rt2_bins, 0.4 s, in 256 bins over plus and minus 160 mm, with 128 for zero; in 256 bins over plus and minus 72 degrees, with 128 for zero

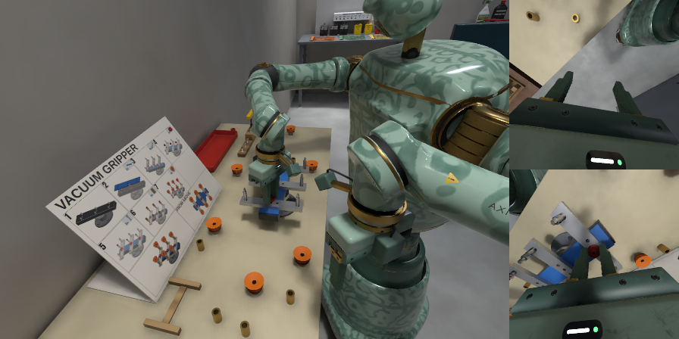R 441 48 107, 3 -4 -100, 79 61 0, 20. L 362 357 182, 0 -1 -100, -98 -22 0, 74. Base. Camera 545 597 566, -10 -83 -55, -98 17 -7

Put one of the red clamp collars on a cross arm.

0 128 128 120 128 128 128 252 128 128 128 128 128 128 83 128 128 128
